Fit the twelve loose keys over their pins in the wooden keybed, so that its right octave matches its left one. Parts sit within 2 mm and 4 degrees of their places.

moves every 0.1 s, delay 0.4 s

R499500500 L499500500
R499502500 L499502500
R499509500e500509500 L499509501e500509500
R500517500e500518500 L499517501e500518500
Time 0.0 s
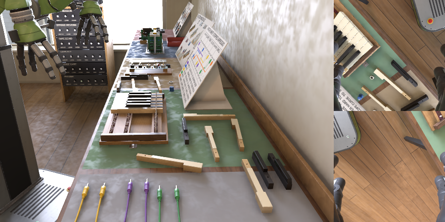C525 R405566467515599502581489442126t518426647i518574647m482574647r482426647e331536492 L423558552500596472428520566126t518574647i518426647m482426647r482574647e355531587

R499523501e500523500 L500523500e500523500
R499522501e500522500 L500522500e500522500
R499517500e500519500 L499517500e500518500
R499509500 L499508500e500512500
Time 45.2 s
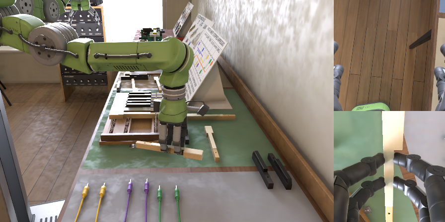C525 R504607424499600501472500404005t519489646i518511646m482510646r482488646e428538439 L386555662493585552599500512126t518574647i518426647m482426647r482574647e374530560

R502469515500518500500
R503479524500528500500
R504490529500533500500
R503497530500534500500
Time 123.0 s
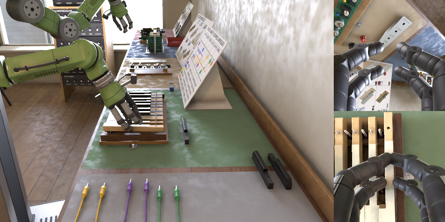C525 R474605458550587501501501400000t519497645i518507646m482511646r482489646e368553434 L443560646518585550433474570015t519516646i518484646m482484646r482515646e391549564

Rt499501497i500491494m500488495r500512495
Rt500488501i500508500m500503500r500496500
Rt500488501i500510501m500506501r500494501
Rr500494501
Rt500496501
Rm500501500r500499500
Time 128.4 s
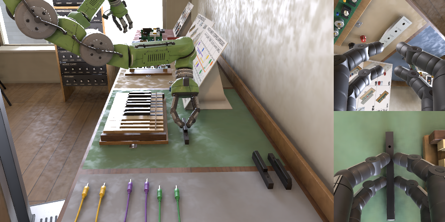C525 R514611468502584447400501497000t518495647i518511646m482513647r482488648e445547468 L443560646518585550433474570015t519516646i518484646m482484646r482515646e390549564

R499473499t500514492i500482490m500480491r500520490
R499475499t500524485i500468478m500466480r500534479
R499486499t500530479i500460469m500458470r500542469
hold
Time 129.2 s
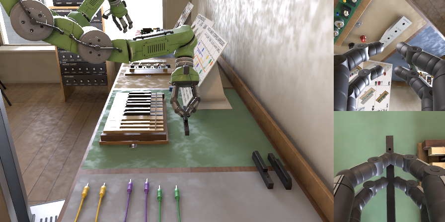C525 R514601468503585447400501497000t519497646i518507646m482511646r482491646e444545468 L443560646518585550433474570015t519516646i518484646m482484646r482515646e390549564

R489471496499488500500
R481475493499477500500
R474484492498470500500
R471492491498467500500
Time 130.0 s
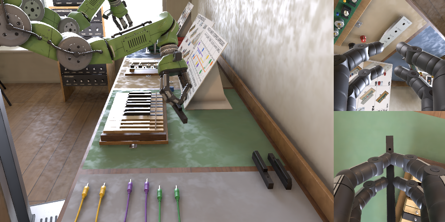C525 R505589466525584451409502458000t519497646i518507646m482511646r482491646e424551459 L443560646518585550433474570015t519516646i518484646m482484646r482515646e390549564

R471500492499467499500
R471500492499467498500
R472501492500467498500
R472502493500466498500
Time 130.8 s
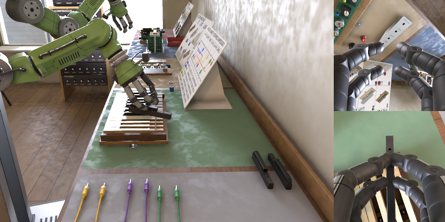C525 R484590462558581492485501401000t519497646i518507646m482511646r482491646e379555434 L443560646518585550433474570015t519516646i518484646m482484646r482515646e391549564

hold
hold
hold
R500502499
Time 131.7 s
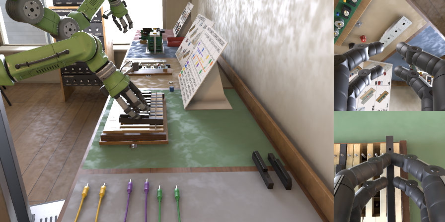C525 R480596462560580503503501400000t519497646i518507646m482511646r482491646e369553433 L443560646518585550433474570015t519516646i518484646m482484646r482515646e391549564

R499502501
R499504499
R500504498
R500505498
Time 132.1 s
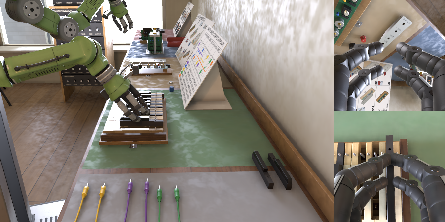C525 R480598462560580503503502400000t519497646i518507646m482511646r482491646e369554433 L443560646518585550433474570015t519516646i518484646m482484646r482515646e391549564

R499506499500500499500
R499507500500500498500
R499508500
R500508499
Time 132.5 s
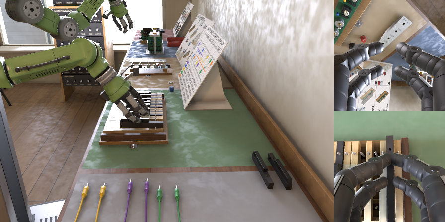C525 R480600462560580503503502400000t519497646i518507646m482511646r482491646e369554433 L443560646518585550433474570015t519516646i518484646m482484646r482515646e391549564

R500505499
R500502499
hold
hold
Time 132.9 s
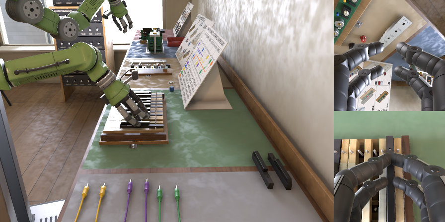C525 R480603462562579503503502400000t519497646i518507646m482511646r482491646e368554432 L443560646518585550433474570015t519516646i518484646m482484646r482515646e391549564

Rt500525483i500464474m500462475r500537474
Rt500511492i500480488m500477488r500522488
Rt500494499i500501498m500496498r500501498
Rt500487501i500509501m500504501r500494501
Rm500505501r500494501
Rm500505501r500494501
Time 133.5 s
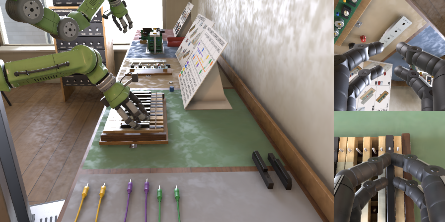C525 R480604462562579503503502400000t519497645i518507646m482511646r482491646e368554432 L443560646518585550433474570015t519516646i518484646m482484646r482515646e391549564

Rr500497501
Rr500499500
Rr500501500
hold
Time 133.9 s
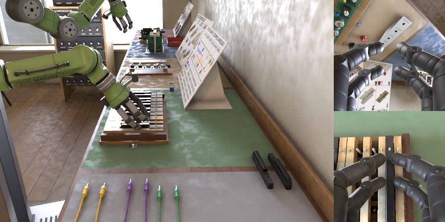C525 R480604462562579503503502400012t518485646i518514646m482515646r482485647e368554432 L443560646518585550433474570015t519516646i518484646m482484646r482515646e391549564

hold
R499489499
R499477499
R500470499m500499500
R500472499
R500482499
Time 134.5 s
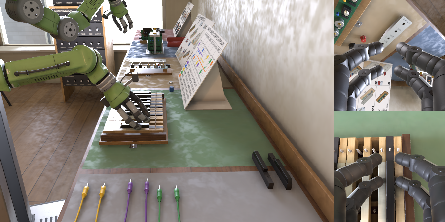C525 R480604462562579503503502400015t518484646i518515647m482517647r482484647e368554432 L443560646518585550433474570015t519516646i518484646m482484646r482515646e391549564

hold
hold
hold
hold
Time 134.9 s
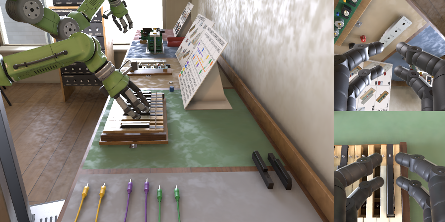C525 R480593462562579503503502400015t518484646i518515647m482516647r482484647e369553433 L443560646518585550433474570015t519516646i518484646m482484646r482515646e391549564

hold
B507499495
B518498487
B532497478
B542496471
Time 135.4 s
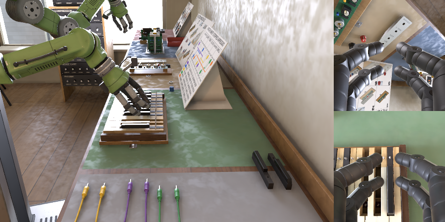C525 R480592462562579503503502400015t518484646i518515647m482516647r482484647e369553433 L443560646518585550433474570015t519516646i518484646m482484646r482515646e391549564

B550494466
B553494463
B553494463
B548494466
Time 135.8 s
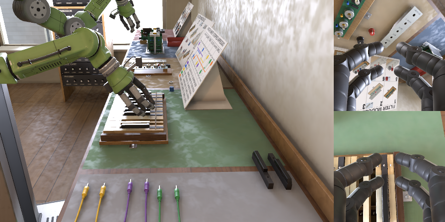C525 R489592457562578500497502400015t518484646i518515647m482516647r482484647e377553435 L462559644522585549437474573015t519516646i518484646m482484646r482515646e406549565

B540495472
B529497480
B516499488
hold
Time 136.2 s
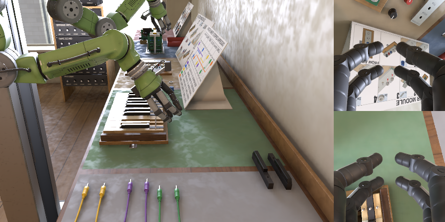C525 R509593448561579493487502401015t518484646i518515647m482516647r482484647e393553437 L502560636526585546445474579015t519516646i518484646m482484646r482515646e436549564

R496498501
hold
hold
hold
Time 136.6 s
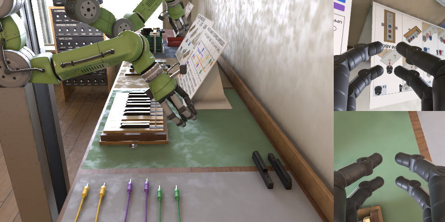C525 R515592444561579491483502402015t518484646i518515647m482516647r482484647e398552437 L515560632527585545449473581015t519516646i518484646m482484646r482515646e446549562

hold
hold
hold
hold
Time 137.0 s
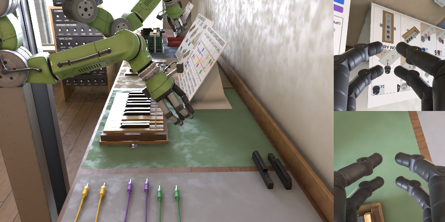C525 R514592444561579491483502401015t518484646i518515647m482516647r482484647e399553438 L514560632528585545448474581015t519516646i518484646m482484646r482515646e446549562

R513500493500511501500t500497500i500504500m500503500r500497500
R530500485501523503500t500494500i500506500m500505500r500494500
R544500480502532504500t500495500m500505500
R550499477502537505500
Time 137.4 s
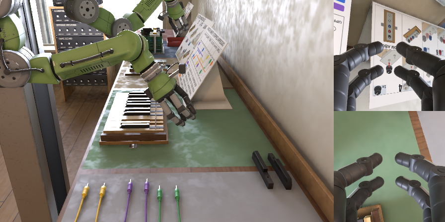C525 R514592444561579491483502401015t518484646i518515647m482516647r482484647e399553437 L514560632528585545448474581015t519516646i518484646m482484646r482515646e447549562

R552499476503539505500
R551498476503540504500
R550498476504540503500
R549498476504540502500
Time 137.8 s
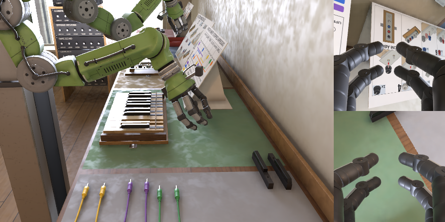C525 R529593436548582470445502416026t518479646i518521647m482521647r482479647e424558442 L514560632528585545448474581015t519516646i518484646m482484646r482515646e447549562

R548502476505539502500
R545507478505536501500
R532515484503525500500
R516521491502513500500
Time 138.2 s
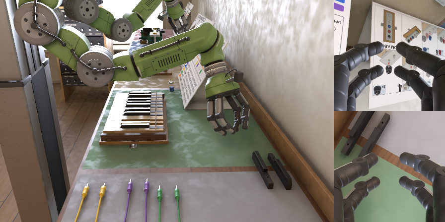C525 R549593425522586454409501460027t518478646i518521647m482521647r482478647e460552446 L514560632528585545448474581015t519516646i518484646m482484646r482515646e446549562

R504516497501505499500
R499505499
hold
hold
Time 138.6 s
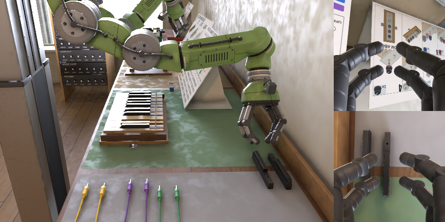C525 R562600418502588453400500496027t518478646i518521647m482521647r482478647e484543446 L515560632528585545448474582015t519516646i518484646m482484646r482515646e446549562

hold
hold
R500500499
R500500499
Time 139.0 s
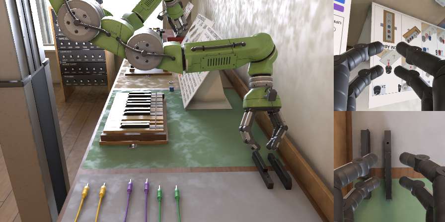C525 R562601418502589454400501498027t518478646i518521647m482521647r482478647e484543445 L514560632528585545448474581015t519516646i518484646m482484646r482515646e446549562

hold
hold
hold
hold
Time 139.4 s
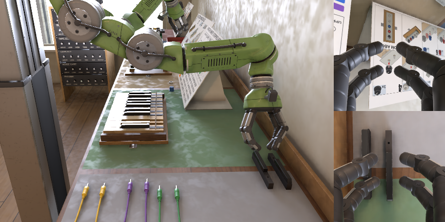C525 R563601418502589454400501498027t518478646i518521647m482521647r482478647e484543445 L514560632528585545448474581015t519516646i518484646m482484646r482515646e446549562

R500508501
R500517501
R499521501
R499518500501500500500
R498513500
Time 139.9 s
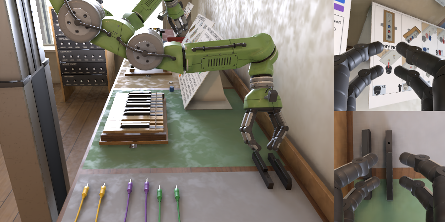C525 R563602418502589454400501498027t518478646i518521647m482521647r482478647e485543445 L514560632528585545448474581015t519516646i518484646m482484646r482515646e446549562

R499508500
R498504500
hold
hold
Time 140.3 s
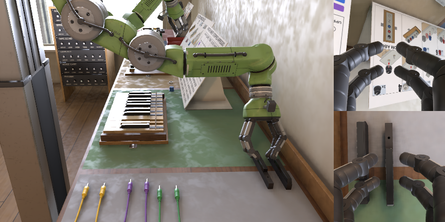C525 R563610419502589454400501498027t518478646i518521647m482521647r482478647e486544445 L514560632528585545448474581015t519516646i518484646m482484646r482515646e446549562

hold
hold
hold
R498499499
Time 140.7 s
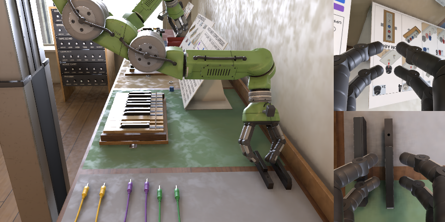C525 R563611419502589454400501498027t518478646i518521647m482521647r482478647e485544445 L514560632528585545448474581015t519516646i518484646m482484646r482515646e446549562

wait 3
Rt500503500i500497500m500497500r500503500
Rt500505500i500495500m500495500r500506500
Ri500495500m500495500
Rt500505500i500495500m500495500r500506500
Rt500505500i500495500m500495500r500506500
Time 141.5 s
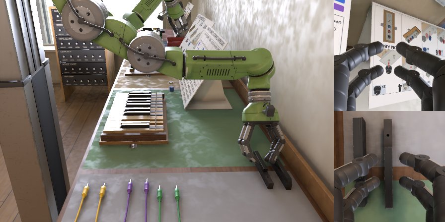C525 R563611419502589454400501498026t518479646i518521647m482521647r482479647e485545445 L514560632528585545448474581015t519516646i518484646m482484646r482515646e446549562

Rt500505500i500495500m500495500r500506500
Rt500505500i500495500m500495500r500506500
Rt500505500i500495500m500494500r500501500
Rt500505500i500495500m500500499r500501499
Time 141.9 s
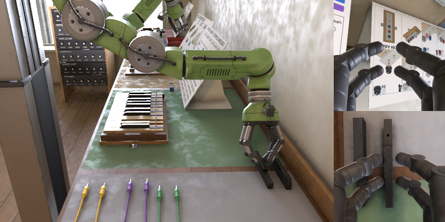C525 R563611419502589454400501498013t518486646i518515647m482515647r482486647e485545445 L514560632528585545448474581015t519516646i518484646m482484646r482515646e446549562

Rt500505500i500495500m500500499
R499498500t500502499i500496498m500493498r500508497
R499493500t500510494i500483491m500478491r500521491
R499486500t500520487i500469480m500464480r500535480
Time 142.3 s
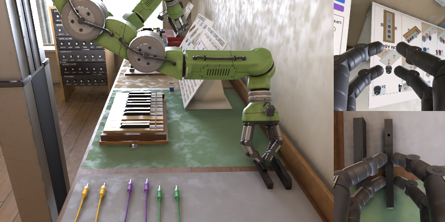C525 R563611419502589454400501498001t518492646i518509647m482512647r482487648e485545445 L514560632528585545448474581015t519516646i518484646m482484646r482515646e446549562

R499477499t500527481i500461470m500456468r500544468
R499472499
R499480499
Ri500463471
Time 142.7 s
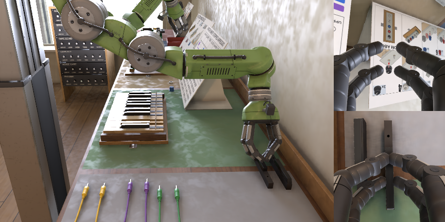C525 R563609419502589454400501498000t518495645i518505645m482510647r482489647e485544445 L514560632528585545448474581015t519516646i518484646m482484646r482515646e446549562

hold
hold
R499499500
hold
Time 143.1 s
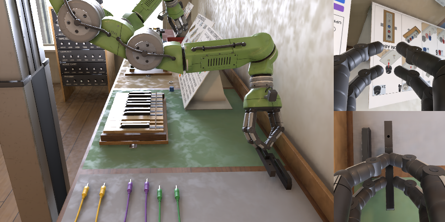C525 R563601419502589454400501497000t519496644i518505645m482510647r482490646e484543445 L514560632528585545448474581015t519516646i518484646m482484646r482515646e446549562

R498496500
R496485501500499500500
R491473504500497500500
R479470512499490500500
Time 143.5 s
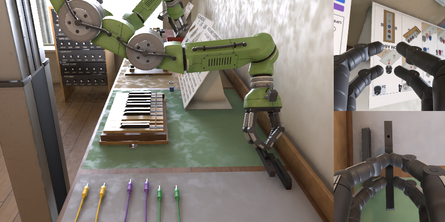C525 R563601419502589454400501498000t519496644i518505645m482510647r482490646e484543445 L514560632528585545448474581015t519516646i518484646m482484646r482515646e446549562

R465477520499483500500
R455488526499478500500
R451495527499476501500
R451499527499476501500
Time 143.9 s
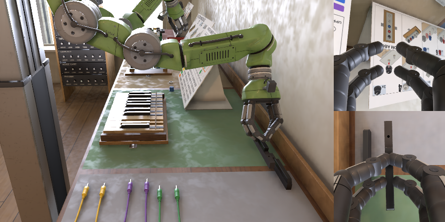C525 R559593421505589454400501491000t519496644i518505645m482510647r482490646e479544446 L515560632528585545448474581015t519516646i518484646m482484646r482515646e446549562

R453501527499477501500
R453502528499477501500
R453501527499476501500
R453501527500476500500
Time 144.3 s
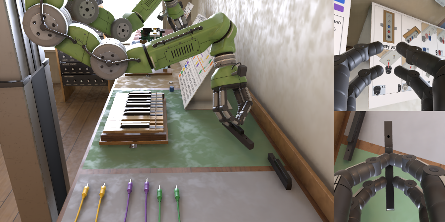C525 R541589432521588458409502459000t519496644i518505645m482510647r482490646e454552447 L514560632528585545448474581015t519516646i518484646m482484646r482515646e446549562

R452501528500477500500
R452501528500477500500
R452500528500476501500
R453500528500476501500
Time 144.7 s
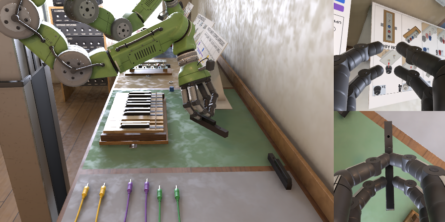C525 R523589444534588466428501431000t519496644i518505645m482510647r482490646e430554443 L514560632528585545448474581015t519516646i518484646m482484646r482515646e447549562

R454501528500477500500
R453501528500477500500
R452501527500477500500
R453502527500477500500
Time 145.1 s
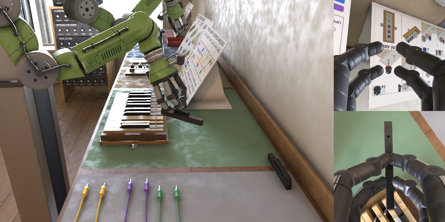C525 R503589457544587478455500411000t519496644i518505645m482510647r482490646e412552431 L514560632528585545448474581015t519516646i518484646m482484646r482515646e447549562

R457505525501478500500
R470514517501484501500
R483521509501491501500
R492517504
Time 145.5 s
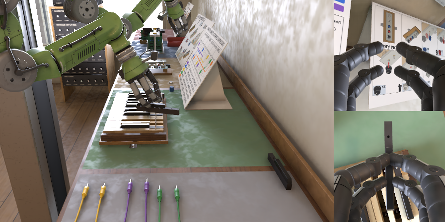C525 R485589469549587493485500401000t519496644i518505645m482510647r482490646e409547412 L514560632528585545448474581015t519516646i518484646m482484646r482515646e447549562

Re503524499
hold
hold
R498502499500500499500
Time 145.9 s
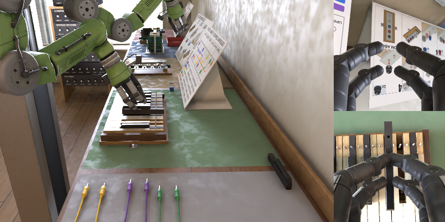C525 R476596474550587501501500400000t519496644i518505645m482510647r482490646e414546403 L514560632528585545448474581015t519516646i518484646m482484646r482515646e447549562

R497505499
R498507499500499499500e502505497 Le500499500
R499506499e500507499 Le500498500
R499504500
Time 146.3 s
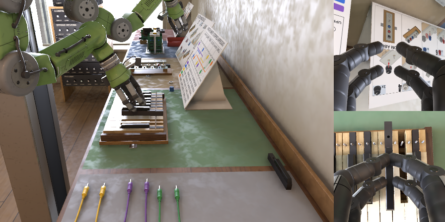C525 R476596475550587501501501400000t519496644i518505645m482510647r482490646e414546403 L514560632528585545448474581015t519516646i518484646m482484646r482515646e447549562

R499502502
R498502501
R498503499
R499504498
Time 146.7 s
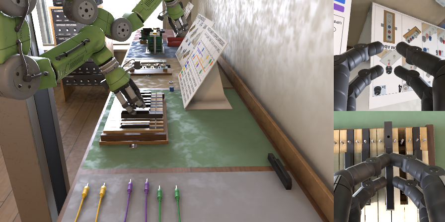C525 R476599474550586501502501400000t519496644i518505645m482510647r482490646e415548402 L514560632528585545448474581015t519516646i518484646m482484646r482515646e446549562

R500505499
R500507500500500499500
R499508500500500498500
R499507500
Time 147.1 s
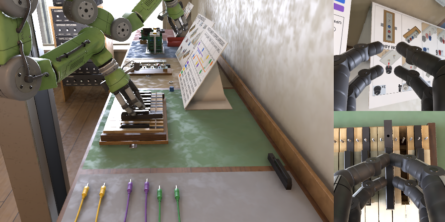C525 R476600475550586501502501400000t519496644i518505645m482510647r482490646e415548402 L514560632528585545448474581015t519516646i518484646m482484646r482515646e446549562

R499505499
R499503499
hold
hold
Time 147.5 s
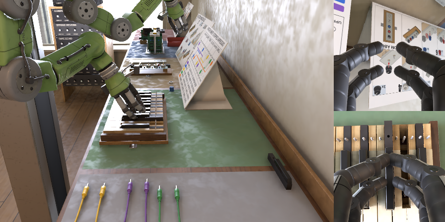C525 R476603475552585501502500400000t519496644i518505645m482510647r482490646e416549401 L514560632528585545448474581015t519516646i518484646m482484646r482515646e446549562

hold
Rt500523486i500466475m500461473r500539473
Rt500510494i500482489m500476487r500524487
Rt500494500i500502499m500497497r500503497
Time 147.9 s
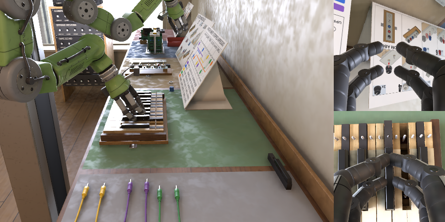C525 R476604475552585501502501400000t519496644i518505645m482510647r482490646e416549401 L514560632528585545448474581015t519516646i518484646m482484646r482515646e446549562

Rt500489502i500511501m500505500r500495500
Ri500511502m500506500r500494500
Rm500505500
Rm500502500r500498500
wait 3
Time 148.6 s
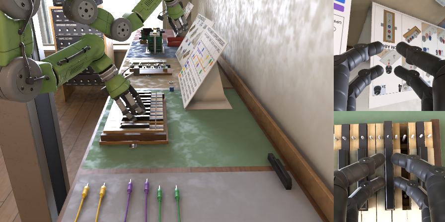C525 R476604475552585501502501400012t518485646i518514646m482515646r482485646e416549401 L514560632528585545448474581015t519516646i518484646m482484646r482515646e446549562

R503485498501503500500t500494500i500506500m500505500r500495500e496502503
R508473495503508501500t500488500i500512500m500511500r500489500
R521477488507519503500t500484500i500516500m500516500r500484500
R535489480510530505500
R542496476511535505500
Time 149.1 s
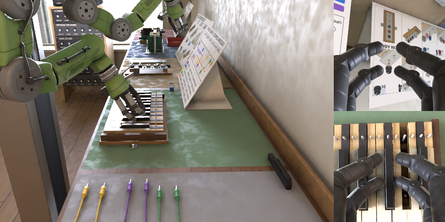C525 R476602474552585501500501400018t518483647i518517647m482517646r482483646e415549402 L514560632528585545448474581015t519516646i518484646m482484646r482515646e446549562

R543498475512536505500
R543498475512537504500
R544499474511537503500
R544499474511537503500
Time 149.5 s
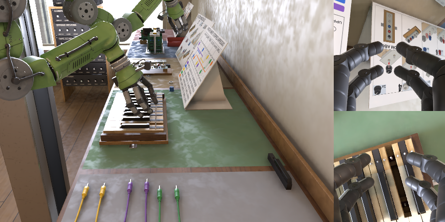C525 R488596467545589494464512407048t518468647i518532647m482532647r482468646e405553417 L514560632528585545448474581015t519516646i518484646m482484646r482515646e447549562

R543499474511537503500
R543499474511538502500
R543499475510538501500
R543498475510537501500
